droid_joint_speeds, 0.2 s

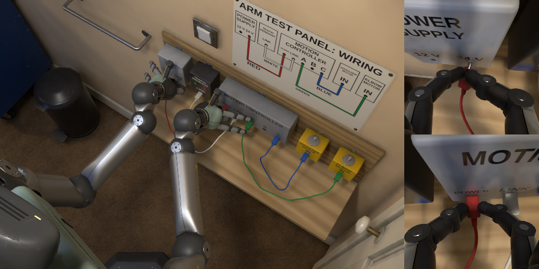R joints 39 -13 -52 65 21 -68 113, 698 145 136, 68 8 -73, 18 -98 5, 9, tips 0 -12 144, 23 103 129, 0 15 147, -23 103 129. L joints 15 1 -2 100 42 -70 58, 665 332 135, 64 23 -73, 23 -97 -10, 0, tips 0 1 139, 23 -103 128, 0 -14 147, -23 -103 128. Torso joints 820. Base. Camera 227 -325 1395, 26 33 -91, 71 -70 -5

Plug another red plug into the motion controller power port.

[0.00, -0.01, 0.01, -0.03, -0.01, 0.01, 0.00, 1.00, 0.000, 0.000, 0.000, 0.000, 0.000, 0.000, 0.000, 0.000, 0.000, 0.000, 0.000, 0.000, 0.04, -0.28, 0.43, 0.00, -0.40, -0.01, 0.04, 1.00, 0.000, 0.000, 0.000, 0.000, 0.000, 0.000, 0.000, 0.000, 0.000, 0.000, 0.000, 0.000, 0.000, 0.000, 0.000, 0.00]
